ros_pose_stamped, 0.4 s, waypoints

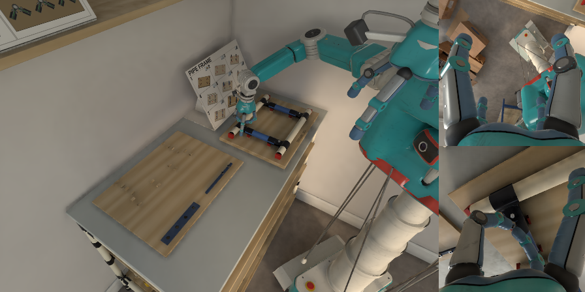R 254 -629 875, 0 0 -100, -76 65 0, 5, tips 0 -9 112, 88 0 114, 0 9 111, -89 0 114. L 417 -18 1390, 0 0 -100, 0 -100 0, 126, tips 0 73 123, 73 0 123, 0 -73 123, -73 0 123. Base. Camera 770 129 1616, -33 -64 -70, -89 45 0
right_pose: {position: {x: 0.2538, y: -0.6290, z: 0.8748}, orientation: {x: 0.419, y: -0.908, z: 0.001, w: 0.001}}
right_gripper: {position: 0.0046}
right_thumb: {thumb_x: 0.0000, thumb_y: -0.0087, thumb_z: 0.1123}
right_index: {index_x: 0.0885, index_y: 0.0000, index_z: 0.1142}
right_middle: {middle_x: 0.0000, middle_y: 0.0093, middle_z: 0.1111}
right_ring: {ring_x: -0.0885, ring_y: 0.0000, ring_z: 0.1139}
left_pose: {position: {x: 0.4174, y: -0.0177, z: 1.3904}, orientation: {x: -1.000, y: 0.000, z: 0.002, w: 0.001}}
left_gripper: {position: 0.1261}
left_thumb: {thumb_x: 0.0000, thumb_y: 0.0727, thumb_z: 0.1231}
left_index: {index_x: 0.0728, index_y: 0.0000, index_z: 0.1231}
left_middle: {middle_x: 0.0000, middle_y: -0.0728, middle_z: 0.1231}
left_ring: {ring_x: -0.0728, ring_y: 0.0000, ring_z: 0.1231}
base: {forward: 0.0000, left: 0.0000, turn_left: 0.000}

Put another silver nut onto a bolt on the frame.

right_pose: {position: {x: 0.2538, y: -0.6283, z: 0.8710}, orientation: {x: 0.419, y: -0.908, z: 0.001, w: 0.001}}
right_gripper: {position: 0.0000}
right_thumb: {thumb_x: 0.0000, thumb_y: 0.0004, thumb_z: 0.1051}
right_index: {index_x: 0.0944, index_y: 0.0000, index_z: 0.1099}
right_middle: {middle_x: 0.0000, middle_y: -0.0031, middle_z: 0.1018}
right_ring: {ring_x: -0.0945, ring_y: 0.0000, ring_z: 0.1096}
left_pose: {position: {x: 0.4172, y: -0.0177, z: 1.3904}, orientation: {x: -1.000, y: 0.000, z: 0.002, w: 0.001}}
base: {forward: 0.0000, left: -0.0001, turn_left: 0.000}
